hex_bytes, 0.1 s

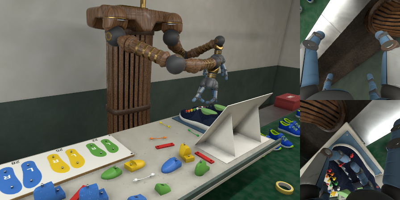R 403 465 1437, -16 98 -14, 68 0 -73, 13, tips 0 -16 163, 146 0 158, 0 16 163, -143 0 160. L 559 337 1800, 0 100 0, -79 0 -62, 195, tips 0 110 179, 110 0 179, 0 -110 179, -110 0 179. Base. Camera 557, 1 31 95, 100 -4 0

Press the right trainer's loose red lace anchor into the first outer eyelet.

7FE7FA80B7E281C7B5EF5800800800800800800800800800800800800800800800800800800000800800800800800800800800800800800800800800800
